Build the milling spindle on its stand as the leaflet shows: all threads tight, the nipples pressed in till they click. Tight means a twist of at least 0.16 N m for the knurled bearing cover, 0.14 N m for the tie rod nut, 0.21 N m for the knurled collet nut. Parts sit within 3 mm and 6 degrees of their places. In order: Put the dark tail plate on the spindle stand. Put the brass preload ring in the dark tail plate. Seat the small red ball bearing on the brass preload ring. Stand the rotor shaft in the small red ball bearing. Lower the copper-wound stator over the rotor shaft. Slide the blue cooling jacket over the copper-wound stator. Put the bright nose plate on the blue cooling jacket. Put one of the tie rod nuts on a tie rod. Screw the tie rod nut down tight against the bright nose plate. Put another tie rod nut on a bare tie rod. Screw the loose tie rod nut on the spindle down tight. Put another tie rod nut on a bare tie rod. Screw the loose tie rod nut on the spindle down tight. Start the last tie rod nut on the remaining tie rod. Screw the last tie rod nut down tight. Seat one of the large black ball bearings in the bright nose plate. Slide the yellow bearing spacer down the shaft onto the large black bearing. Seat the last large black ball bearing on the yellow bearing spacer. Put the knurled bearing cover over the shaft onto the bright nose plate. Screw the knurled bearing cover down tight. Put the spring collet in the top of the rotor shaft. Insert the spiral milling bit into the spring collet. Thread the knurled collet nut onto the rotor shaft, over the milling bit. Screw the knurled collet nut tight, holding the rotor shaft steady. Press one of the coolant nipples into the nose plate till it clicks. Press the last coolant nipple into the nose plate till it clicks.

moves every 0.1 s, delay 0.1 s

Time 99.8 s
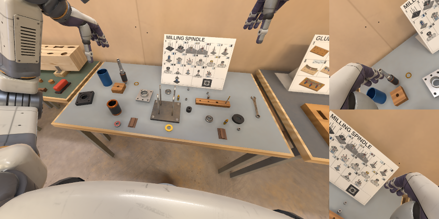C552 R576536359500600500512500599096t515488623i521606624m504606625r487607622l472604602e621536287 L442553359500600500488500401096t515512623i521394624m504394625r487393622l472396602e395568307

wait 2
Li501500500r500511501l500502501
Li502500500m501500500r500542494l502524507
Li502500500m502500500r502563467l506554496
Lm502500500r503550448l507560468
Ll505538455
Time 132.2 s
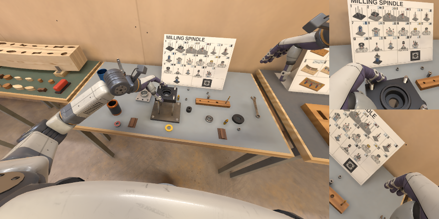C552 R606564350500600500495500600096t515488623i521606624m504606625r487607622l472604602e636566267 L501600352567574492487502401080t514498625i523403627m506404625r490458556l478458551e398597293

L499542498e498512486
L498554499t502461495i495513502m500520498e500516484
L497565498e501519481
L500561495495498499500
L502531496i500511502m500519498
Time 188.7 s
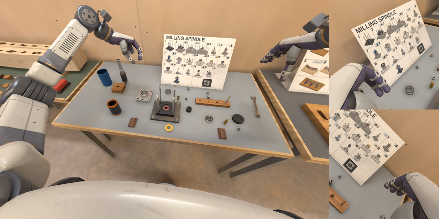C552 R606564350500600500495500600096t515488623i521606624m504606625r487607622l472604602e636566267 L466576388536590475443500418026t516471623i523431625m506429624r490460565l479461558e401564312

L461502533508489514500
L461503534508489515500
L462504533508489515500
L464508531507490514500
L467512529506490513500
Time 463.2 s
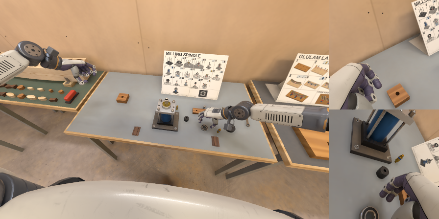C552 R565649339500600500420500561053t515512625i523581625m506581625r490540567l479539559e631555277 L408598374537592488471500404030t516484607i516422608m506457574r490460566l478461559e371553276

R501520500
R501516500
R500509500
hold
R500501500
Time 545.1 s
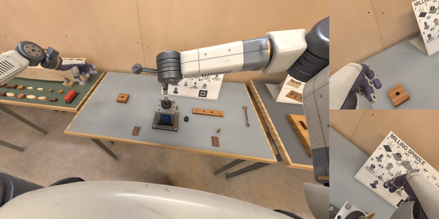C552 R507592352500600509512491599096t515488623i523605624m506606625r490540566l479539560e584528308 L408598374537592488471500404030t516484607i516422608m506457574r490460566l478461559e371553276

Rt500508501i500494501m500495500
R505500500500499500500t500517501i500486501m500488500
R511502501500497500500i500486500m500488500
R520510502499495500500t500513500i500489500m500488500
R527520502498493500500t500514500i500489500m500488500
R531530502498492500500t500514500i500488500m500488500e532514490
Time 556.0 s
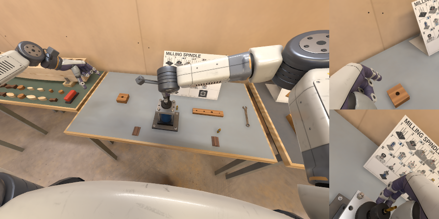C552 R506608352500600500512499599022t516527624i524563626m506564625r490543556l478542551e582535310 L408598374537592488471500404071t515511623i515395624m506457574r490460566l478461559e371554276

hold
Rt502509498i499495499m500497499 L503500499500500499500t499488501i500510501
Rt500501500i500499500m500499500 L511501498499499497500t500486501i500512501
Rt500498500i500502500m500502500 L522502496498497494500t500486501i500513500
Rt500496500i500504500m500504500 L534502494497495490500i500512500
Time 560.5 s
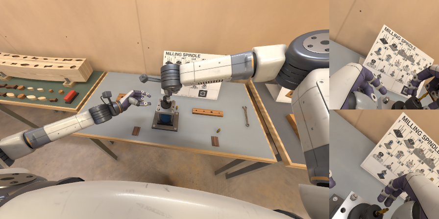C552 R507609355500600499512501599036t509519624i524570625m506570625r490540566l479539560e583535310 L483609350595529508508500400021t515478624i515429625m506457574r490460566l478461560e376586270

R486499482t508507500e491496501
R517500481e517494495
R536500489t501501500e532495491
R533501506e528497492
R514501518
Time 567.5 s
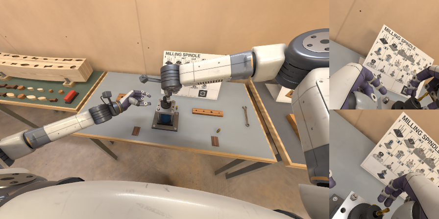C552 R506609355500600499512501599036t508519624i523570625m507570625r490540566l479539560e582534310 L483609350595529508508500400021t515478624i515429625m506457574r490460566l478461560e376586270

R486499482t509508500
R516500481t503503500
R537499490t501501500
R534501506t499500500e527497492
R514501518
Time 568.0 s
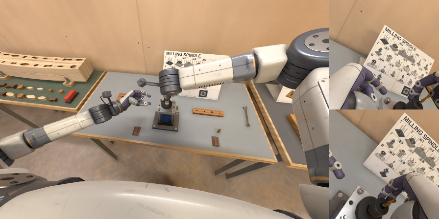C552 R510609350500600500512500599033t516524625i524573626m507571625r490540566l479539560e583534310 L483609350595529508508500400021t515478624i515429625m506457574r490460566l478461560e377586270

R483500519
R463500512
R468500505
Rt509508500
hold
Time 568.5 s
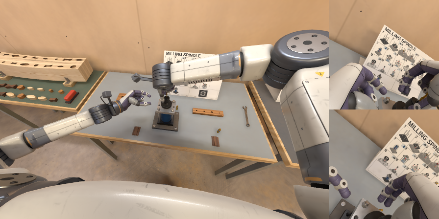C552 R501609356500600500512500599033t514522625i523570625m507570625r490540566l479539560e577535312 L483609350595529508508500400021t515478624i515429625m506457574r490460566l478461560e377586270

Rt501501500
hold
Rt499500500
R504500496
R513500488e514494496
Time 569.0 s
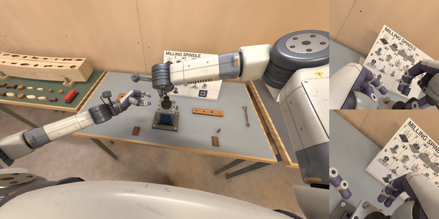C552 R501609356500600500512500599031t515523625i523570625m507570625r490540566l479539560e576536312 L483609350595529508508500400021t515478624i515429625m506457574r490460566l478461560e377586270

R516500486e516492495
R510500492
hold
hold
hold
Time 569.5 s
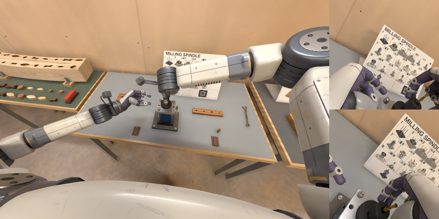C552 R506609352500600500512500599031t515523625i523570625m507570625r490540566l479539560e581534310 L483609350595529508508500400021t515478624i515429625m506457574r490460566l478461560e376586270

hold
hold
R501500499
hold
hold
hold
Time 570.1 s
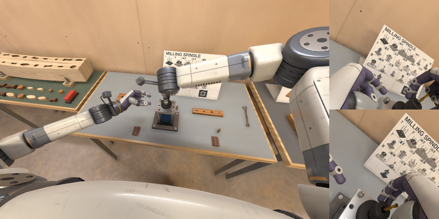C552 R506609352500600500512500599031t515523625i523570625m507570625r490540566l479539560e581534310 L483609350595529508508500400021t515478624i515429625m506457574r490460566l478461560e377586270

R500497500 L510503501
R500495500500497500500 L519506502
R500497501500480500500 L527508502
R501499501500462500500e532499490 L530508502
R501500500500452500500 L532508502
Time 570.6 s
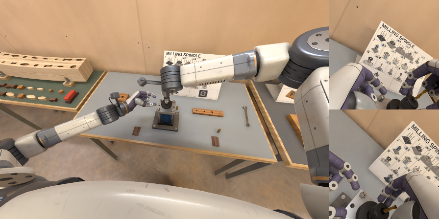C552 R506608352500600500494500600031t515523625i523570625m507570625r490540566l479539560e584533309 L492611351595529508508500400021t515478624i515429625m506457574r490460566l478461560e381591273

R501500499500452501500 L529508502
R500500500500457501500e519496491 L521507502
R500499501500463501500 L513504501
R499498501500466501500 L508503501
R499500500500468501500 L507502500
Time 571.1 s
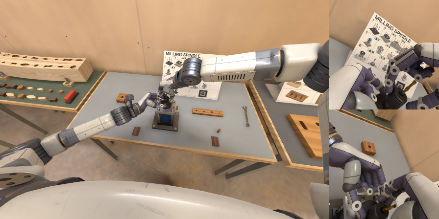C552 R506608352501600500426501568031t515523625i523570625m507570625r490540566l479539560e596532305 L503615352595529508508500400021t515478624i515429625m506457574r490460566l478461560e390601278

R500500501500468501500e508535502 L506502501
R500501500500467501500e506552503 L505502501
R501501500500462500500e497562504
R501501500501457500500 L501500500
R500500500500453500500
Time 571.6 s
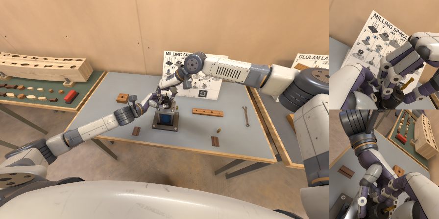C552 R506608352500600500401500511031t515523625i523570625m507570625r490540566l479539560e598553306 L505616352595529508508500400021t515478624i515429625m506457574r490460566l478461560e392604279

R499500500500451500500
R499500500500450500500
R499500500501452500500
R499500500501467500500
R500500500500485499500
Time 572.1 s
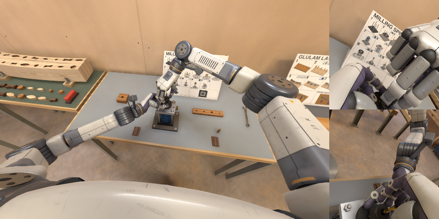C552 R506608352499600500426499433031t515523625i523570625m507570625r490540566l479539560e579561312 L505616352595529508509500400021t515478624i515429625m506457574r490460566l478461560e393604279

hold
hold
hold
hold
R499500501
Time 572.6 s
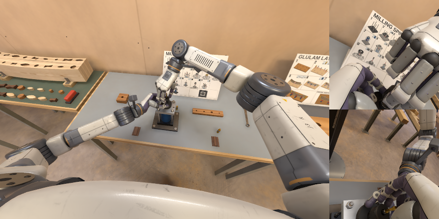C552 R506608352500600500431499428031t515523625i523570625m507570625r490540566l479539560e574561313 L505616352595529508508500400021t515478624i515429625m506457574r490460566l478461560e393604279

R499501501 L499500500
hold
hold
hold
Rt500506500i500495500m500495500 Lt500495500i500504500
hold
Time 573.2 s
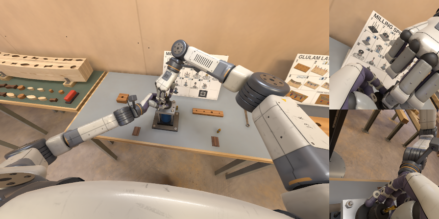C552 R506608352500600500431500428031t515524625i523570625m507570625r490540566l479539560e574561313 L505616352595529508508500400021t515478624i515429625m506457574r490460566l478461560e392603279

Rt500506500i500495500m500495500 Lt500495500
Rt500502499i500499500m500499500 Lt500496500i500504500
Rt501513496i499495498m499495498r500500499l500500499 Lt500496500
Rt503526491i499488496m499489495r500500497l500500497 Lt500496500i500504500
Rt504536485i498483494m499483493 Lt500496500i500504500
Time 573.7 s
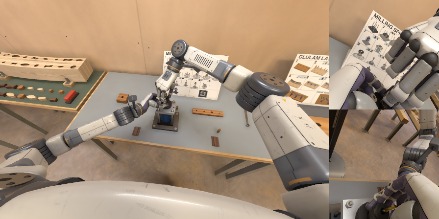C552 R506608352500600500431500428023t515528624i523566625m506566625r490540566l479539559e574561313 L505616352595529508508500400010t515471624i515434625m506457574r490460566l478461560e392603279

Rr500500497l501500497 Lt500501500i500504500
Ri497483494m500484493r500500497l501501497 Li500504500
Rr500500497 Li500504500
Rr500500497l500500498 Lt500496499i500503499
Rr500500497l500500498 Lt501482495i502515495m500500498r500500498l501500498
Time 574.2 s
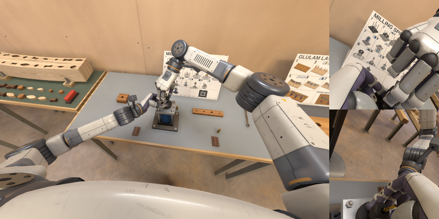C552 R506608352500600500430500428020t515529624i524565625m507565625r490540561l479540554e574561313 L505616352595529508509500400009t515471624i515439626m506457574r490460566l478461560e392603279

Lt503470489i505526488m500500497r500500497
Lt504466485i507531484m500500497r500500497l501500497
Rr499501498l500501499 Lt503469487i506529485m500500497r500500497
Li506530485m500500497r500500497l501500497
Lt504468485i507532483m500500497r500500497
Rr500502499l500501499 Lm500500497r500500497l500500498
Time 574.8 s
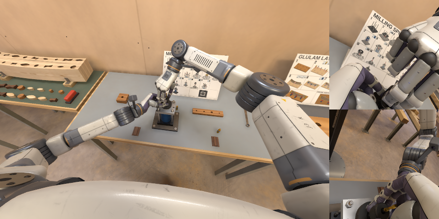C552 R506608352500600500431500428020t514529624i524564625m507565625r490541557l479541552e574561313 L505616352595529508508500400004t515467624i516441625m506456569r490460561l479461555e393603279

Lm500500497r500499497l500500498
hold
Lm500500497r500499498l500499498
hold
R500499500500504500500
R500499500500513500500e515498498 Lm500499498r499499499l500499499
R500499500500520500500 L498500500e497497502
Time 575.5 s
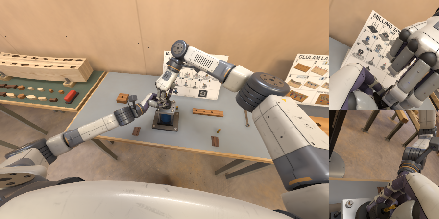C552 R506608352500600500429500430020t514529624i524564625m507565625r490542556l478542551e574561313 L505616352595529508508500400004t515467624i516441625m506456564r490459557l479460552e393603279

R501499499500524500500
R500499500500524500500t506534485m499483492r500501499 Li506531484r500498499l500499500
R500499500500524500500 L497500500
R500499500500524500500
R501499500501524500500e522494493 Lt504469486i506532483
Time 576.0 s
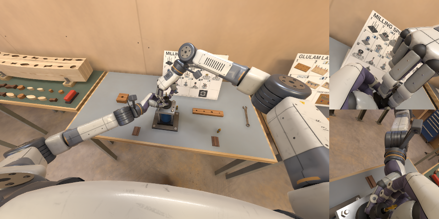C552 R506608352500600499407500463020t514529624i524565625m507566625r490543556l478542551e586561310 L505615352595529508508500400004t516467624i516440625m506455563r490457556l478458551e392602279

R501499500501525500500 L497500500
R501499500500525500500
R501499500500525500500t507533486 L496500500
R501499501500524500500e515486494
R501499501500520500500
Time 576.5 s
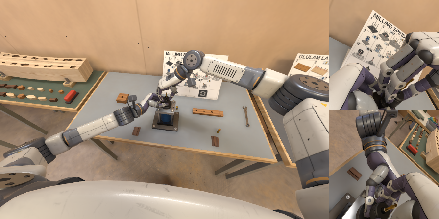C552 R506608352500600500400500506020t514530624i524565625m507566625r490543556l478542551e596558306 L505616352595529508508500400004t516467624i516440625m506455563r490457556l478458551e392602279

R501499500501512500500
hold
hold
R501499501500509499500
R501499501500517499500
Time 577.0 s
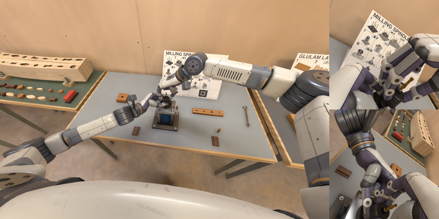C552 R506608352499600500403499524020t514530624i524565625m507566625r490543556l478542551e599554305 L505615352595529507508500400004t516467624i516440625m506455563r490457556l478458551e392602279

R501499501500521499500
R501499501500522500500
R501499501500522500500
R501499501500522499500t509533486m498482492
R501499501500522499500
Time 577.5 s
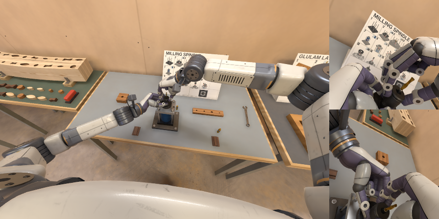C552 R506608352499600500417499555020t513530624i525565625m507566625r490543556l478542551e601548304 L505615352595529507508500400004t515467624i516440625m506455563r490457556l478458551e391602280

R501499501501520499500
R501499502501513499500
hold
R501499501500502499500
hold
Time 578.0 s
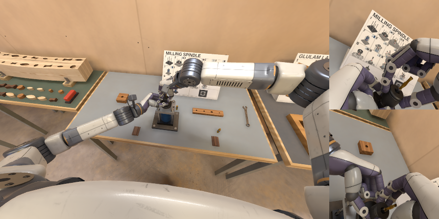C552 R506608352499600500434499575020t515530624i525565625m506566625r490543556l478542551e599547305 L505615352596529507508500400003t515466623i516440625m506455563r490457556l478458551e392602280

hold
L495500503
L495500504
Ri496481493 L495500506
L495500507
hold
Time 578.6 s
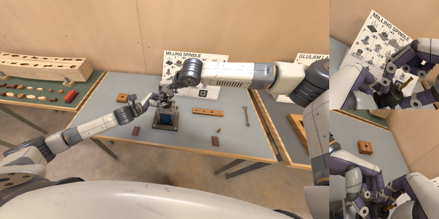C552 R506607352500600500434500575020t515530624i524565625m506566625r490543556l478542551e599546305 L505615353596529507507500400004t515467624i516441625m506455563r490457556l478458551e392602280

L495500505t505467485
hold
hold
R501500501500510500500
R500500501500520500500 L495500505
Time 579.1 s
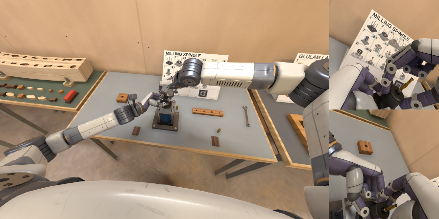C552 R506607352500600500434500575020t515530624i524565625m506566625r490543556l478542551e599547305 L505615353596529507507500400004t516468624i516442625m506455563r490457556l478458551e392602281

R500499501500524499500e490497505 Li506528485
R500500500500525499500t502532485i498483494m500484493 L494499504t504465484i505528485
R500501501500525499500t501531486m500484493
R500501501499525499500e483497507
R500501502499525499500t506531486m499483492 L494500504
